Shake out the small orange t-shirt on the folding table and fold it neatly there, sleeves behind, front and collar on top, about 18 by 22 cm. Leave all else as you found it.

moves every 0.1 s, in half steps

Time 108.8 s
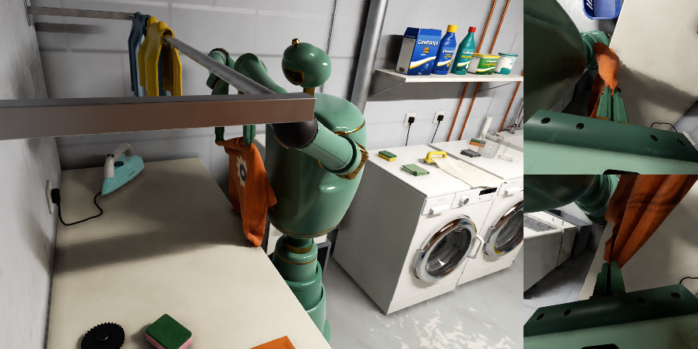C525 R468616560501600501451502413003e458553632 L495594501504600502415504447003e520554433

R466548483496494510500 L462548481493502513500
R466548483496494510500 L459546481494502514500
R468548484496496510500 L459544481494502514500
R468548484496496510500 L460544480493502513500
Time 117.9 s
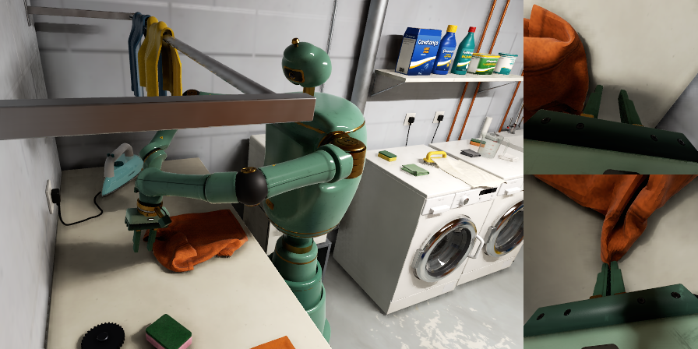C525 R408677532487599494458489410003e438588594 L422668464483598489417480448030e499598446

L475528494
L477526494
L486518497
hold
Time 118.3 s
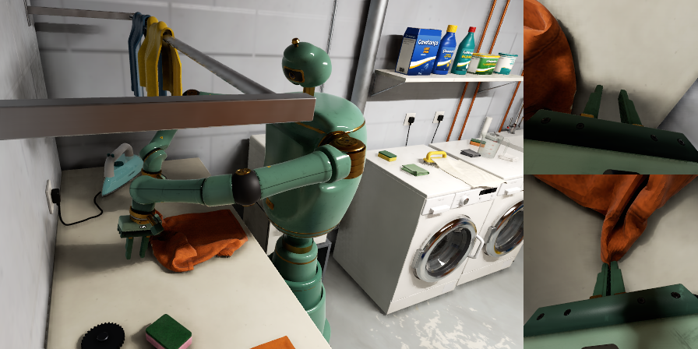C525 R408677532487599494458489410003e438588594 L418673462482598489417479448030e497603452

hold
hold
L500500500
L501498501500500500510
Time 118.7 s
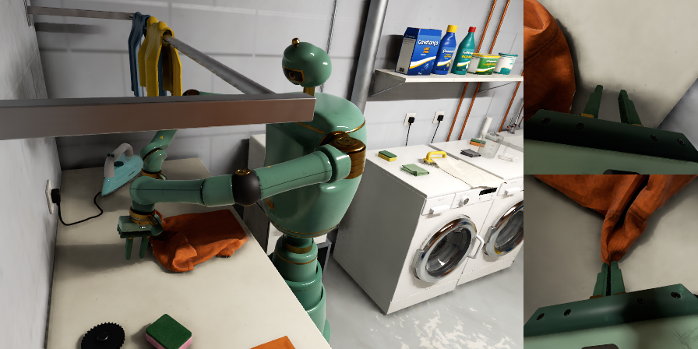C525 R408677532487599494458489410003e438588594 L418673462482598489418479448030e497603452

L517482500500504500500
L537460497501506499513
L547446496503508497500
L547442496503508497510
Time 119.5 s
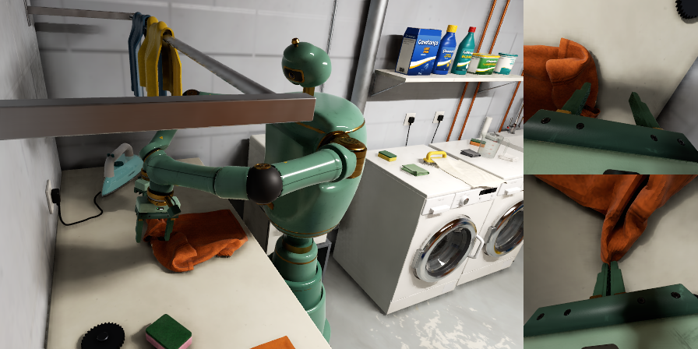C525 R408677532487599494458489410003e438588595 L434654462484598493412482456070e508589434

L573458523504508490500
L575460522503510489510
L575458522503510489500
L573458523504510490510
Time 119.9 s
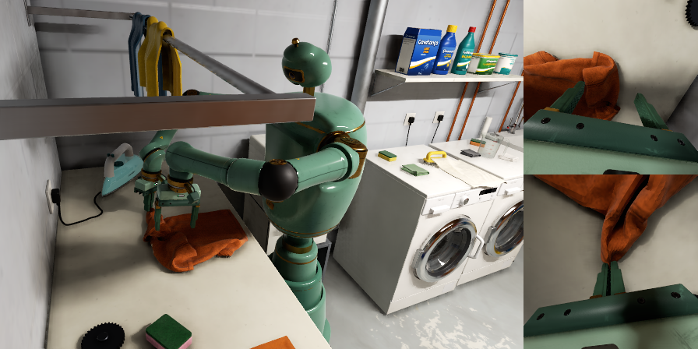C525 R408677532487599494458489410003e438588594 L448647466489599495409488461090e515583427

L573458526504508490500
L576458529503508489510e527464485
L576458529503510489500e524468487
L572458527503510489500e521474487
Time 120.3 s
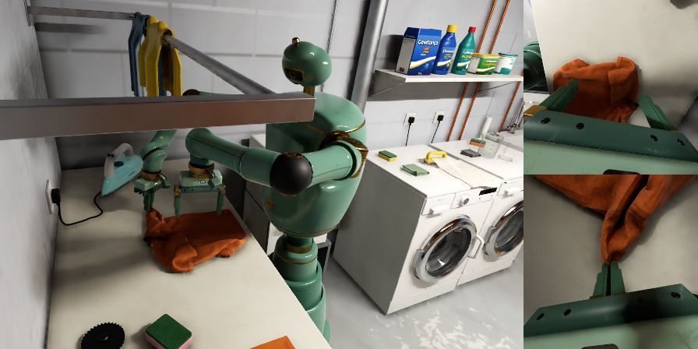C525 R408677532487599494458489410003e438588594 L466637473496600499405496468110e521576423

L548472517503506492500
L520486506
L504496501
hold
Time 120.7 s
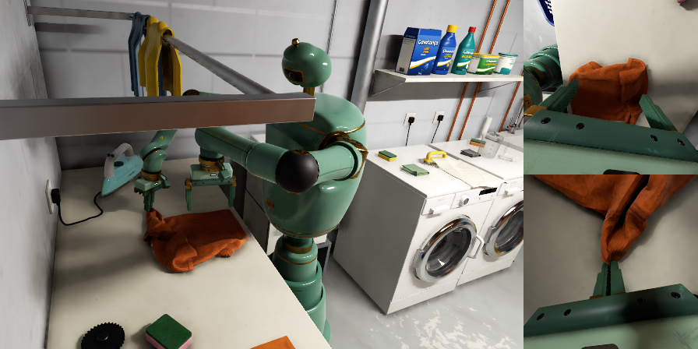C525 R408677532487599494458489410003e438588595 L472633475499600500405499470110e523575422

hold
hold
L487522513497496506487
L473546524496492510474
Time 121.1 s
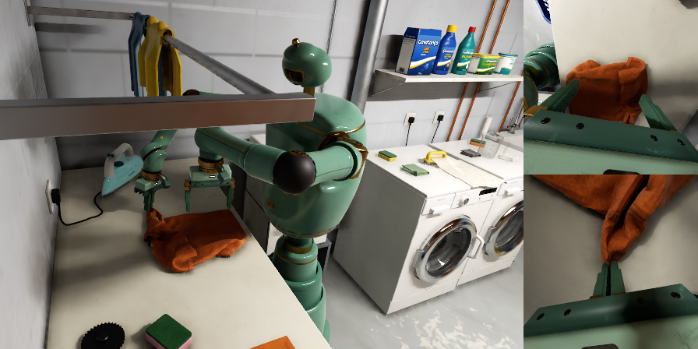C525 R408677532487599494458489410003e438588595 L470636476497600499405497468093e522575423

L467556530496492513500
L467556527496492516488
L469554525496492516500
L467554527496490513487
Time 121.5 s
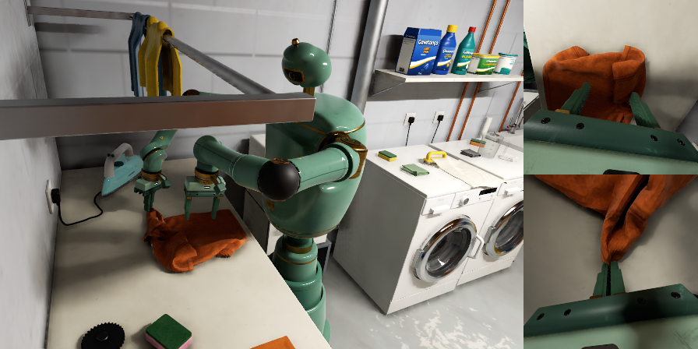C525 R408677532487599494458489410003e438588595 L463649482488599495408487463059e515583427

L465554530496490513500
L463552531496492516487
L465552527496492516500
L469548525497492514500
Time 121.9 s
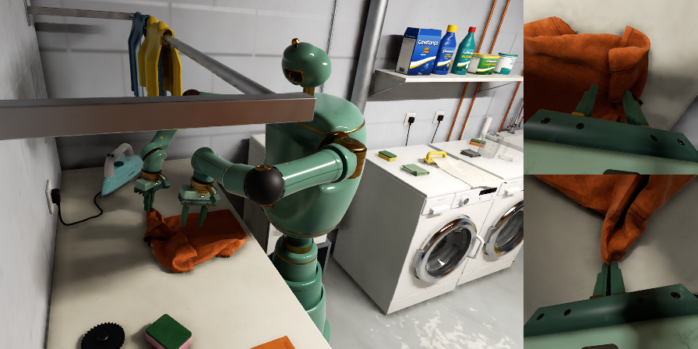C525 R408677532487599494458489410003e438588595 L454660488479597490413477457045e508590434

L482530515497494508500
L494510506
hold
hold
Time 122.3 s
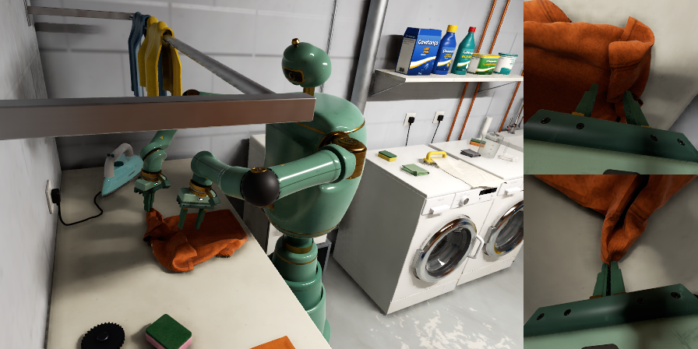C525 R408677532487599494458489410003e438588595 L453663489477597489414474456045e505593436

L499506504494504511500
L496514507489506523500
L496516510487506524500
L496516510487506524500
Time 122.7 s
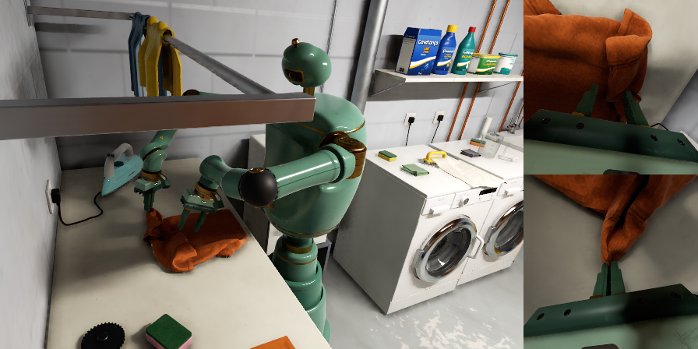C525 R408677532487599494458489410003e438588595 L452666491462591483417459462045e505594438

L496516510486508525500
L496516510487508524500e486500520
L496520504491504514500
L496526501
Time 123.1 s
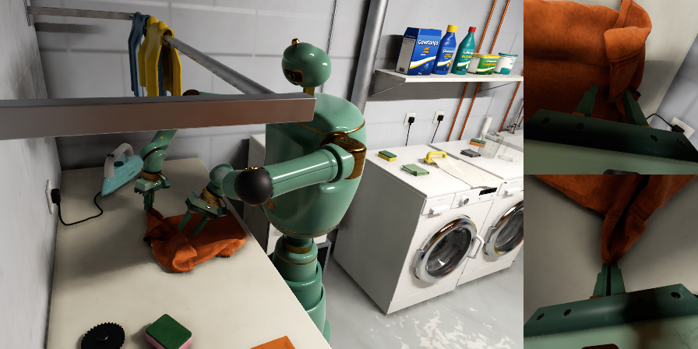C525 R408677532487599494458489410003e438588595 L451670492450584478422445469045e502595441

L496530499
L492526497
L486514494
L480504491
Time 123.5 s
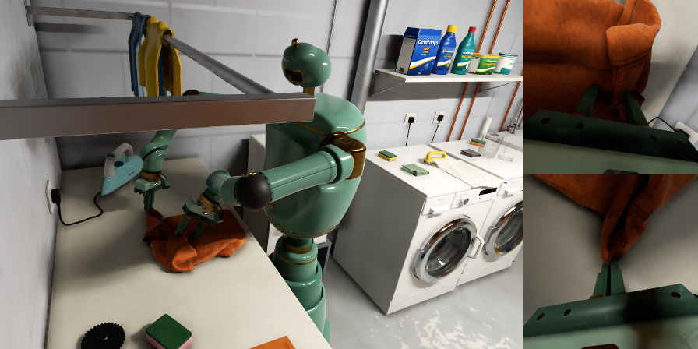C525 R408677532487599494458489410003e438588595 L448675491450584478422445469045e502599442

L487500493
hold
hold
hold
L497500500500500500492
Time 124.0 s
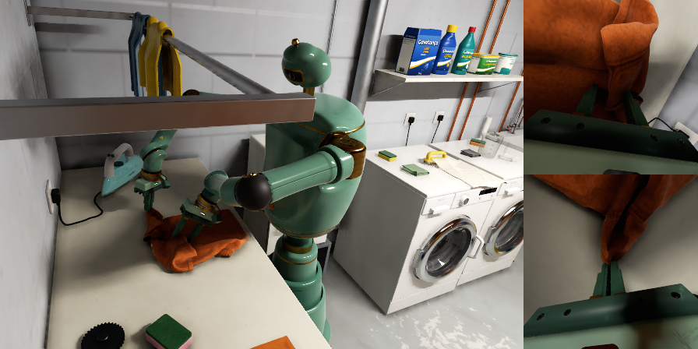C525 R408677532487599494458489410003e438588595 L447675491450584478422445469045e502600442

L494502497500500500490
L494504497500500500490
L496502499500500500490
L496502499
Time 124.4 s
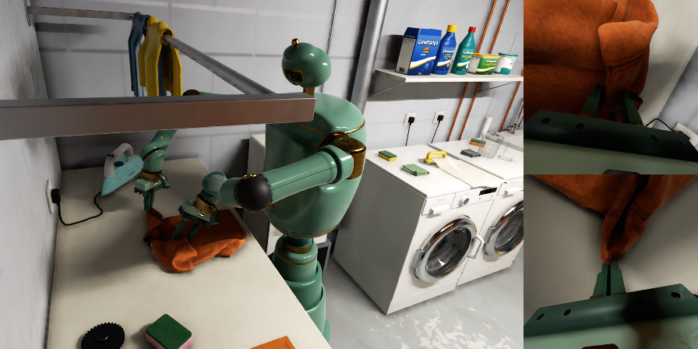C525 R408677532487599494458489410003e438588595 L446676490450584478422445469025e502600442

L496502499500500500493
L494502497
L494500497
hold
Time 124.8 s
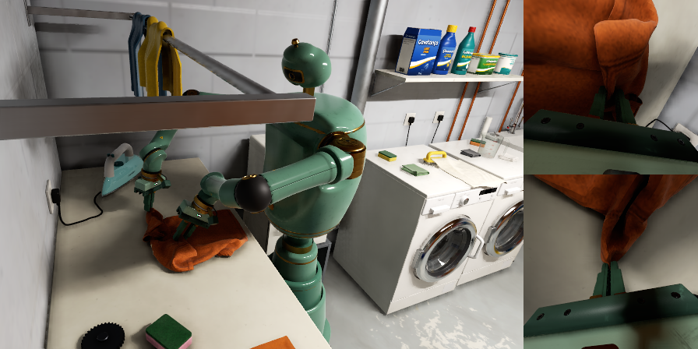C525 R408677532487599494458489410003e438588595 L444676490450584478422446469018e502601442

hold
L501500499501500501491
hold
hold
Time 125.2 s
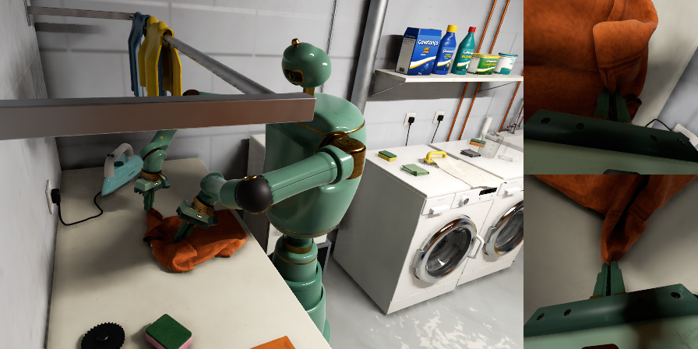C525 R408677532487599494458489410003e438588595 L444677489450584478423445468008e502601441

L501498501
L501498501499500501495
hold
hold
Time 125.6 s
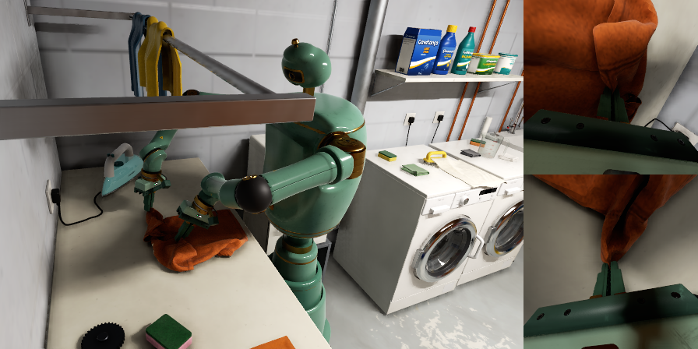C525 R408677532487599494458489410003e438588595 L444676489449583478423445469003e502601442

hold
hold
hold
L500500500
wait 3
L500478494503500489500
L501458487507500479500
L501450484510500476500
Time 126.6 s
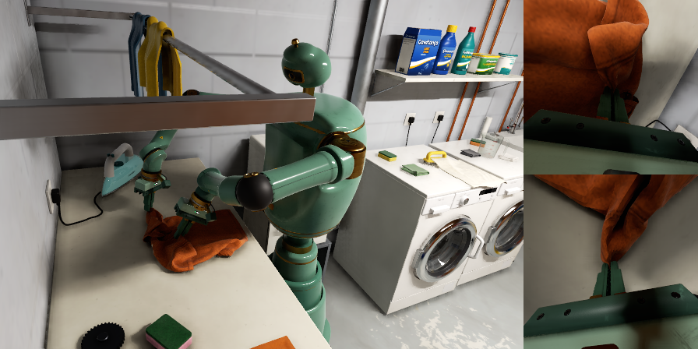C525 R408677532487599494458489410003e438588595 L444672488456587480419452467003e503598440

L503452483510498479500e507462487
L504454484510498479500
L501454484510500479500
L500454480510500479500
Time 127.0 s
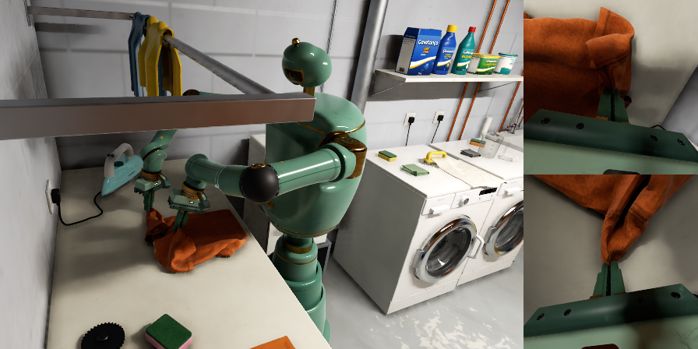C525 R408677532487599494458489410003e438588594 L445662485470595487412468464003e505591437

L499456476509498480500
L497456477509498480500
L496456479510498479500
L492460475509500480500
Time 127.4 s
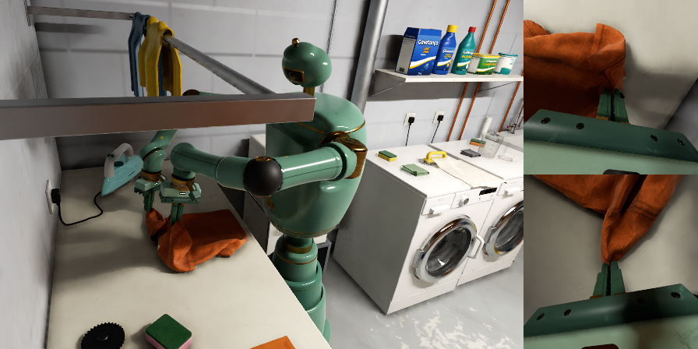C525 R408677532487599494458489410003e438588594 L444652480486599494409484461003e506585436

L489468472507500482500
L483482466506498486500
L478496460506498489500
L473510462503498492500
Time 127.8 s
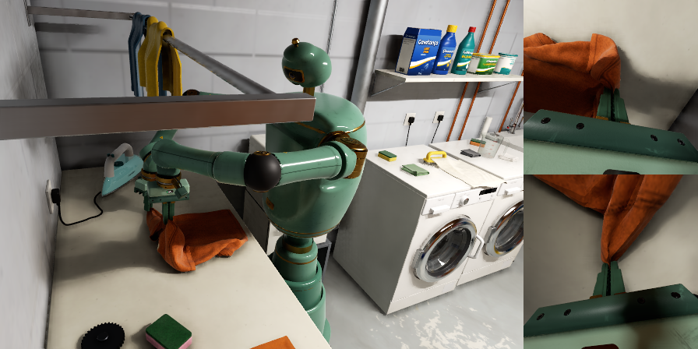C525 R408677532487599494458489410003e438588594 L440648472497600499408497460003e505583438

L473518467503500494500
L475526474500500497500
L473532479
L473536481499498501500
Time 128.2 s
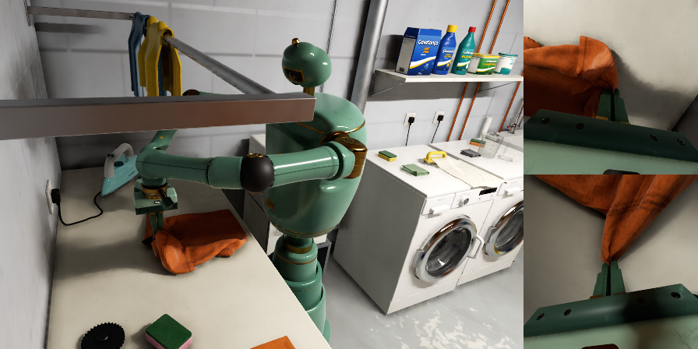C525 R408677532487599494458489410003e438588594 L435653467501600500408501460003e501587442

L473536481
L473536481
L473538484499500504500
L475540486497498506500
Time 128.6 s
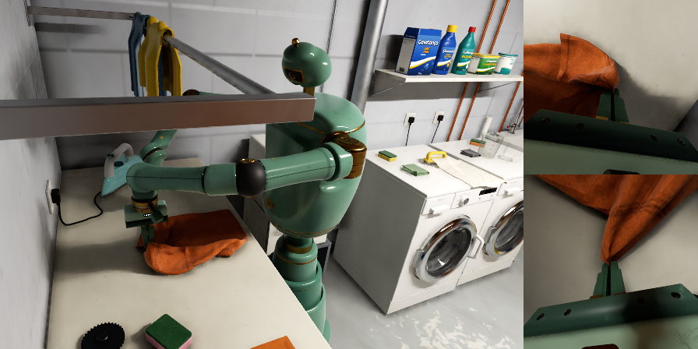C525 R408677532487599494458489410003e438588594 L428662462500600500409500459003e498594447

L475542486497498506500
L476544487497500506500
L477544489496500507500
L479542490494498508500
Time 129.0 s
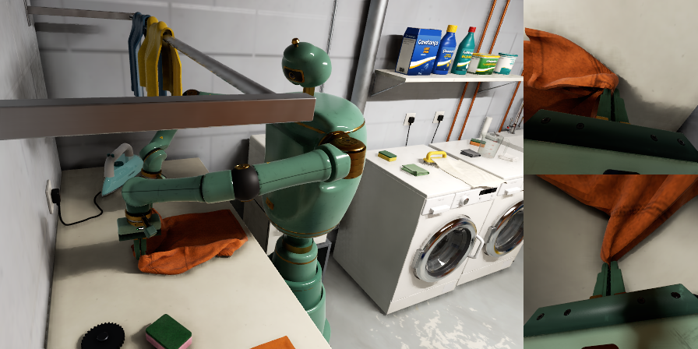C525 R408677532487599494458489410003e438588594 L423671459497600499409497459003e496601454

L480540494497498508500
L489524497497500506500
L496508499
hold
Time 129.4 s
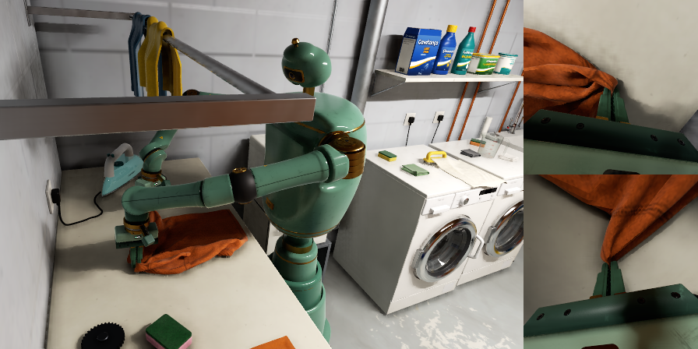C525 R408677532487599494458489410003e438588594 L420677458492600496410491458003e495605458

hold
hold
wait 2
L493498510
L486498517501500501514
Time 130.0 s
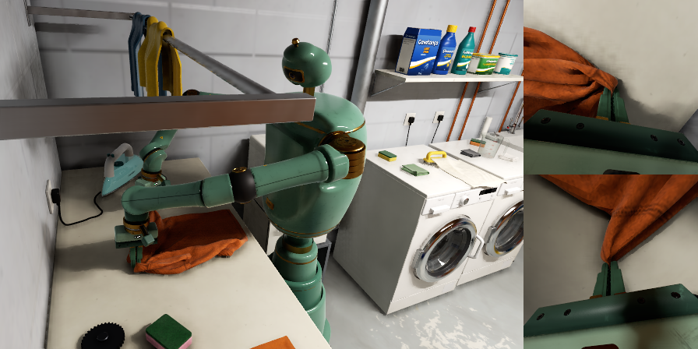C525 R408677532487599494458489410003e438588595 L420677458492600496410491458003e494605460

L484498513499500504508
L489496503497498506511
L490496496497498508500
L489496494497500508511
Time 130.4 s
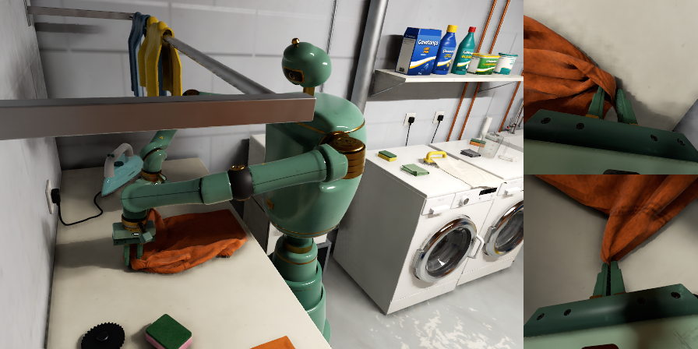C525 R408677532487599494458489410003e438588595 L416677460488599495410487457021e493605462

L490496496497500508500
L492492500497500508500
L497478500
L501462499499500501505
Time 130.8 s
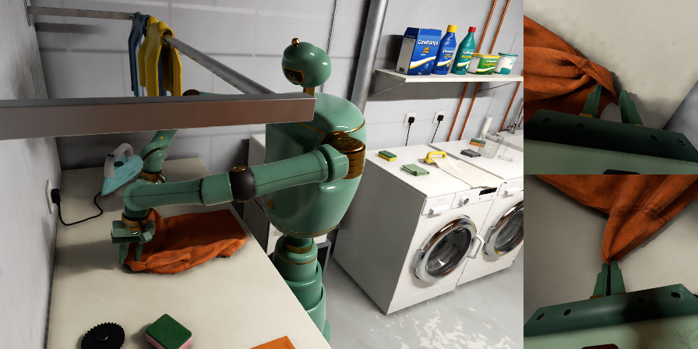C525 R408677532487599494458489410003e438588595 L415676460484598493411482458032e494603459

L504454499
L504452501501500499503
L504452501
L501456501500500500500
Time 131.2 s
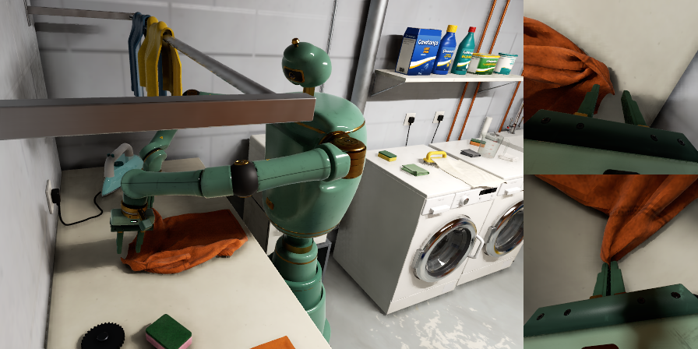C525 R408677532487599494458489410003e438588595 L415665460484598493411483458040e495597454

L501472501
hold
hold
hold
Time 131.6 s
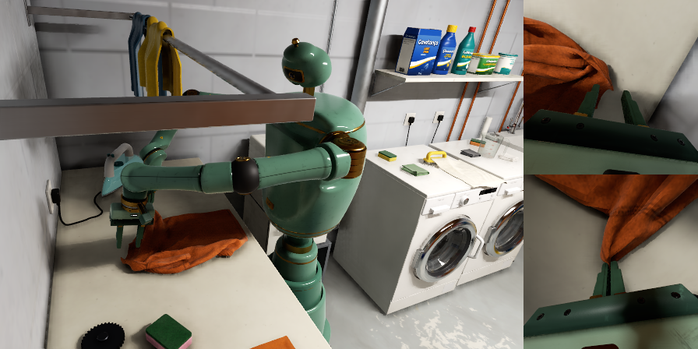C525 R408677532487599494458489410003e438588594 L415661460484598493411482458040e495595453

L531490506500504497510
L565480512501508496520
L578472513501508496500
L578472513500508494510
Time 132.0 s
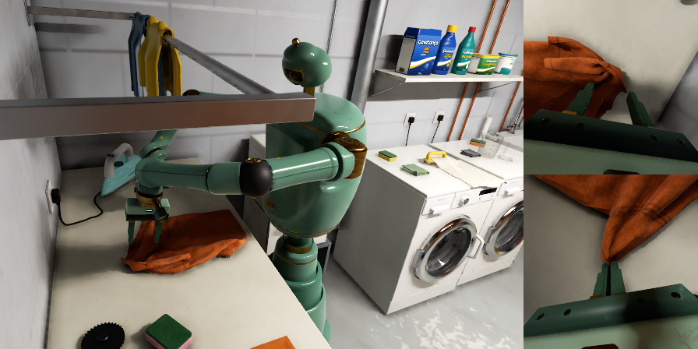C525 R408677532487599494458489410003e438588595 L428657462485599494409484462070e502590442

L576474515501510493500
L575476513501510493510
L573476512501510493500
L573476512501510493507
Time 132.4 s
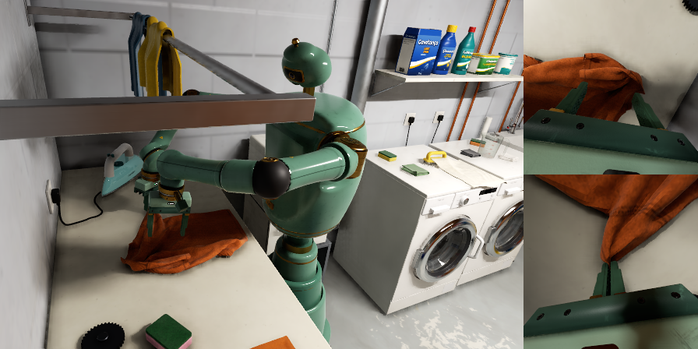C525 R408677532487599494458489410003e438588595 L444652465489599495406488469088e510584431

L571474514501510493500
L568474517503512492508
L566476519503514492500
L565476517503514492507
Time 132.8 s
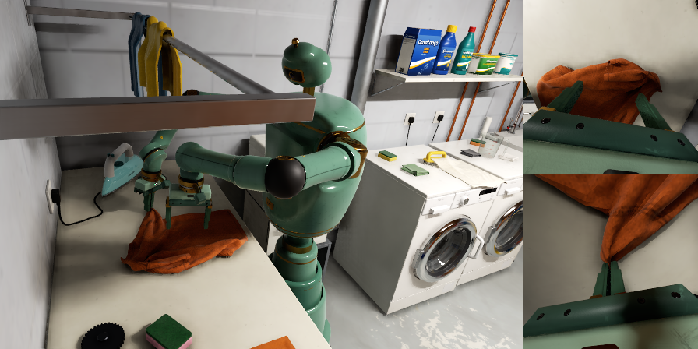C525 R408677532487599494458489410003e438588595 L456647468493600497403492477095e517580425

L565476517503514492500
L565478517503514492508
L566478516503514492500
L564480516501514493500
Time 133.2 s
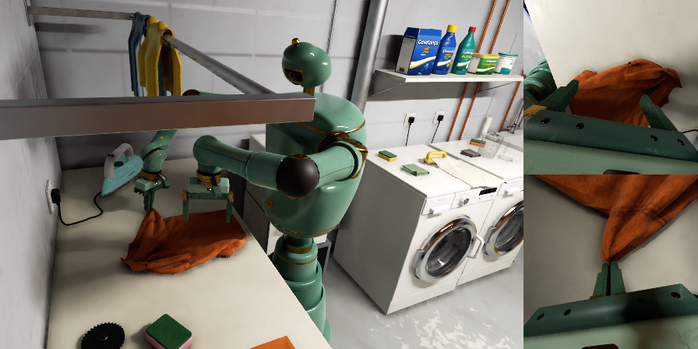C525 R408677532487599494458489410003e438588595 L472642472498600500401498488110e523577421

L540486512501508496500
hold
hold
L500500500
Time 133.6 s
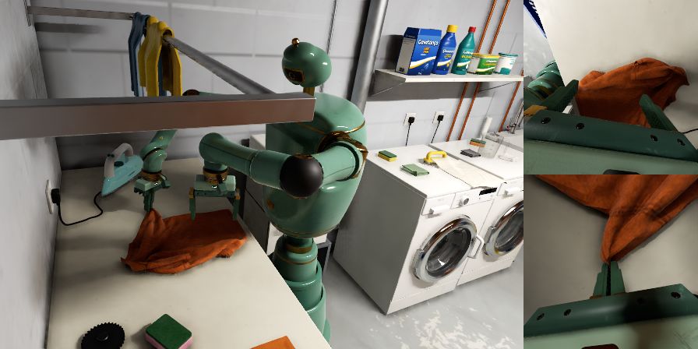C525 R408677532487599494458489410003e438588594 L475641473500600500400500490110e525576420

L500504500500500500484
L489520503497496508500
L475540503494490517483
L467548501493486521500e487522504
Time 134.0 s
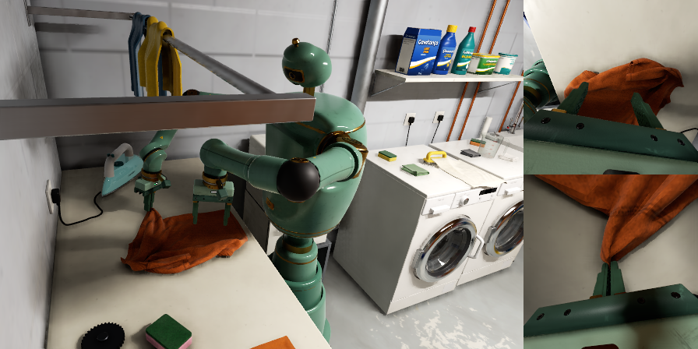C525 R408677532487599494458489410003e438588594 L471647473492600497401492485077e524579421

L465548498493486524484e487524504
L465548498493488524500e486530506
L466548500493488521484e484530507
L466548500493486521500e482530513
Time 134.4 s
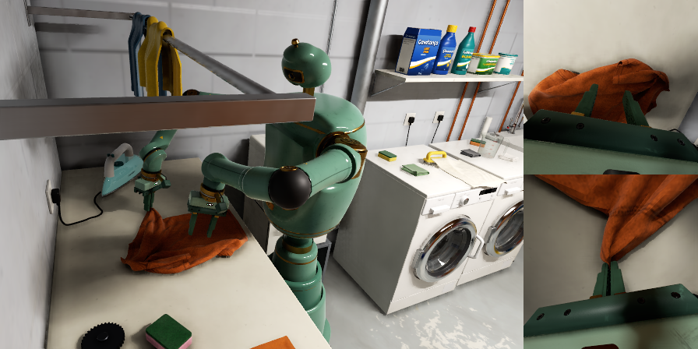C525 R408677532487599494458489410003e438588595 L464658472477597490406475477045e521584422

L470548501493486521500e482534513
L483530500496492516500e490520507
L494508500e497508503
hold
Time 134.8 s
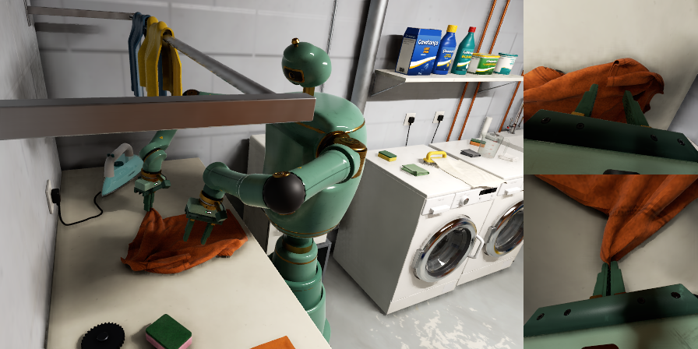C525 R408677532487599494458489410003e438588594 L460663472469594486410467473045e518589424

hold
L494512500504496493503
L487524499510492484500
L483526500510492482495
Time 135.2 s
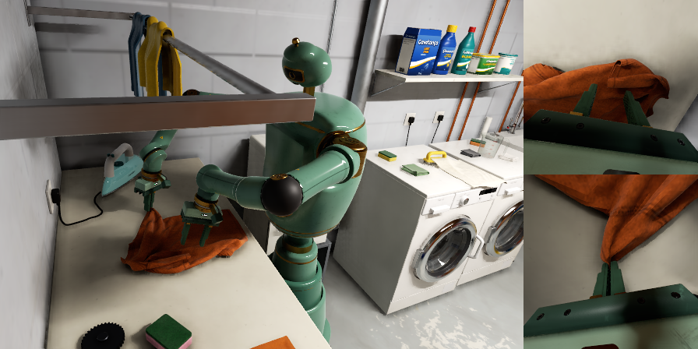C525 R408677532487599494458489410003e438588594 L458666472477597490409475468048e517591425

L484524501510492482494
L487524501510490482500
L487524499510490484500
L493528499507496490500
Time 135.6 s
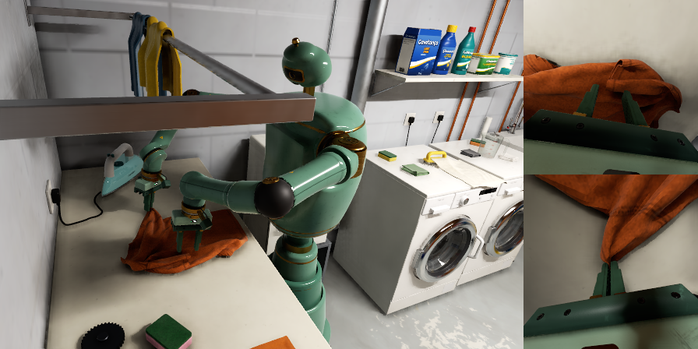C525 R408677532487599494458489410003e438588594 L455672472490599496409489461042e513595428

L499528499
L501528499500500500500
L500528500
L500518503
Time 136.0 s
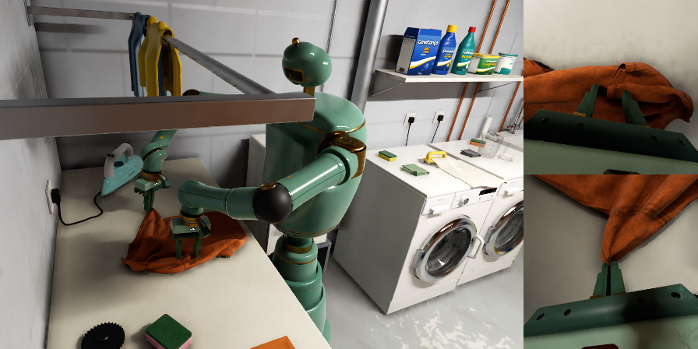C525 R408677532487599494458489410003e438588594 L455678472491599496408490461042e513599429

L500504500
hold
hold
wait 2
L497500500500500500492
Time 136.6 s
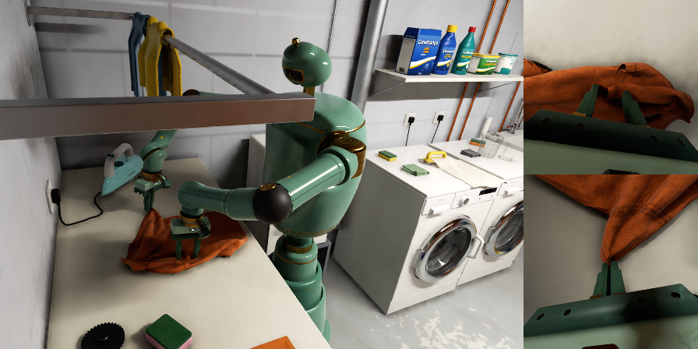C525 R408677532487599494458489410003e438588594 L455678472490599496408490461042e513600429

L496500499500500500490
L496500499500500500490
L496498499500500500490
L494500497
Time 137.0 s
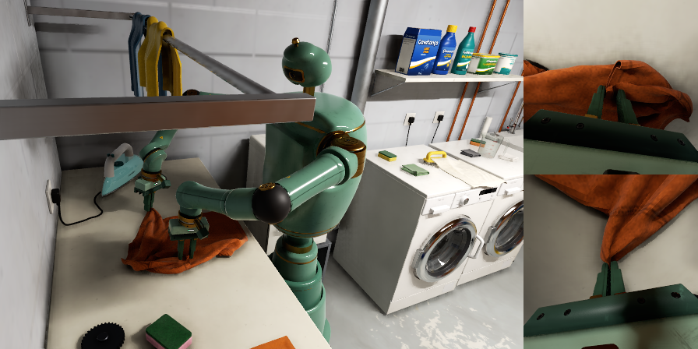C525 R408677532487599494458489410003e438588594 L454678472490599496408490461022e512600430

L494500497500500500490
L494500497500500500490
L494500497500500500496
L494500497
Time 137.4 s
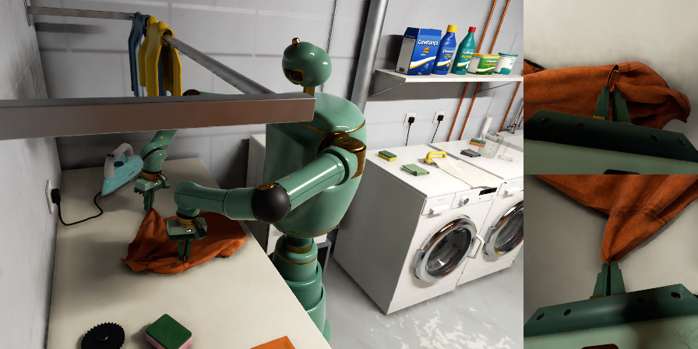C525 R408677532487599494458489410003e438588594 L452678471491599496408490461008e512600430

L494500497500500500495
L494500497
L494500497
L496500499
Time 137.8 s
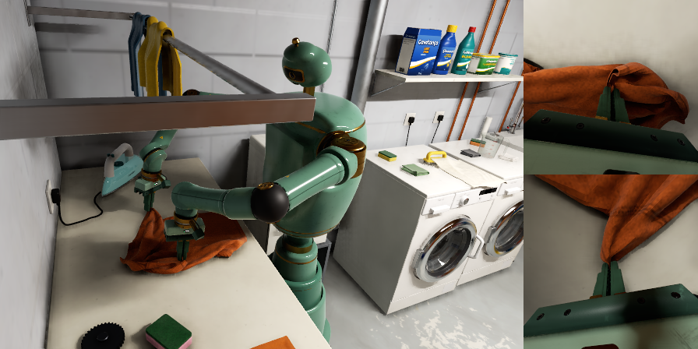C525 R408677532487599494458489410003e438588594 L451678470491599496408490461004e511600431

hold
hold
L501482496500504497500
L503464492501508496500
